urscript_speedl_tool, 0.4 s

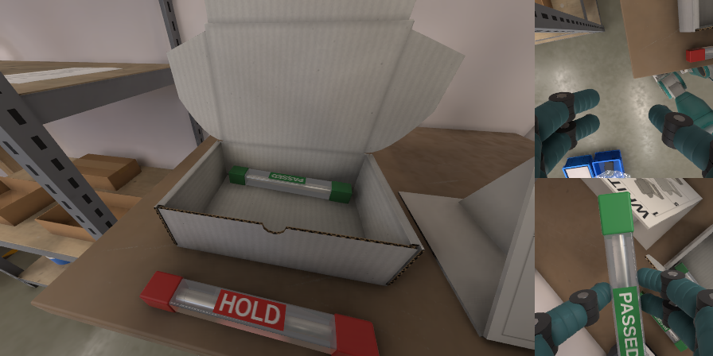R 187 -137 239, 33 94 -5, -76 24 -61, 18, tips 0 -17 145, 12 18 146, -12 19 146. L -242 -28 108, 0 100 0, 91 0 -42, 39, tips 0 29 146, 12 -27 147, -12 -27 147. Base. Head -10 37. Camera 204, 0 61 79, 100 0 0

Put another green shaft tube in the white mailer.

speedl(in_tool([-0.005, 0.269, 0.018, 0.69, -0.35, -0.78]), a=5) # right
rq_move(248) # right
set_thumb([0.000, 0.000, 0.000]) # right
set_index([0.000, 0.000, 0.000]) # right
set_middle([0.000, 0.000, 0.000]) # right
speedl(in_tool([0.000, 0.000, 0.000, 0.00, 0.00, 0.00]), a=5) # left
rq_move(175) # left
set_thumb([0.000, 0.000, 0.000]) # left
set_index([0.000, 0.000, 0.000]) # left
set_middle([0.000, 0.000, 0.000]) # left
set_base([0.000, 0.000, 0.000])
set_head([0.00, 0.00])
